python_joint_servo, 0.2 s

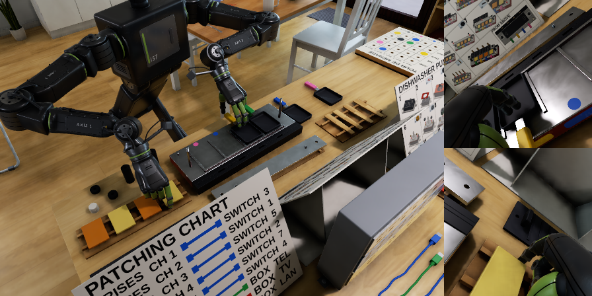R joints 93 77 -105 116 50 -60 68, 469 -375 25, 0 0 -100, 96 -28 0, 50, tips 16 2 125, 15 90 126, 6 45 63, -10 43 56, -22 42 51. L joints 82 24 -90 121 42 -88 85, 431 -5 61, 7 -1 -100, -97 22 -7, 88, tips 15 5 124, 24 -99 125, 7 -99 125, -10 -40 63, -21 -39 59. Torso joints 405. Base. Camera 980 -653 767, -48 51 -71, 76 65 -5
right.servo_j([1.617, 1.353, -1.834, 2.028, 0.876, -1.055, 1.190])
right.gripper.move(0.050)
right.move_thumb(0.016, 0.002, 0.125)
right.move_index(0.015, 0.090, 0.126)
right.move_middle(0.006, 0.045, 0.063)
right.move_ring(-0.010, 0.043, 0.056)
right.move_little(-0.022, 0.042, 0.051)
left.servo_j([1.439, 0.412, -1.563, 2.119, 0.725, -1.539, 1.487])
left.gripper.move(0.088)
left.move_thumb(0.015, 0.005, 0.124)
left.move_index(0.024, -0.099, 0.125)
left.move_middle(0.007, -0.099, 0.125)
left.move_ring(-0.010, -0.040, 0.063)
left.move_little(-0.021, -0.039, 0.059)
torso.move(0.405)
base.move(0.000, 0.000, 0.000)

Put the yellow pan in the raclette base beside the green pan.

right.servo_j([1.616, 1.352, -1.834, 2.029, 0.875, -1.056, 1.192])
right.gripper.move(0.035)
right.move_thumb(0.016, 0.018, 0.125)
right.move_index(0.016, 0.074, 0.126)
right.move_middle(0.006, 0.044, 0.063)
right.move_ring(-0.011, 0.043, 0.055)
right.move_little(-0.021, 0.041, 0.052)
left.servo_j([1.484, 0.452, -1.539, 2.140, 0.784, -1.535, 1.464])
left.move_middle(0.006, -0.100, 0.125)
left.move_ring(-0.010, -0.040, 0.064)
